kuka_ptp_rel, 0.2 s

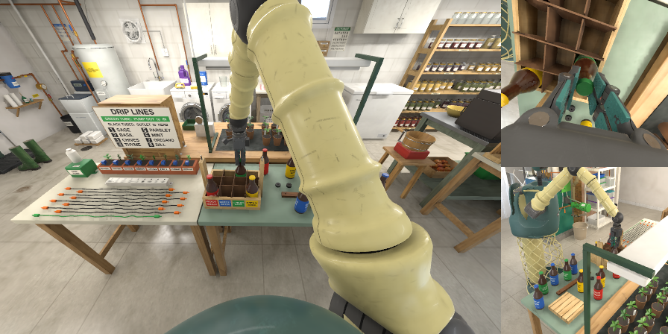R joints 136 0 -9 94 9 -44 105, 797 -306 988, -2 0 -100, 88 -47 -2, 26. Torso joints 654. Base. Camera 128 -38 1514, 70 -34 -62, -44 -90 0

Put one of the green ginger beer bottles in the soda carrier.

PTP_REL {A1 -0.27, A2 0.06, A3 0.00, A4 -0.02, A5 0.03, A6 0.21, A7 -0.06}
GRIP(40.6)
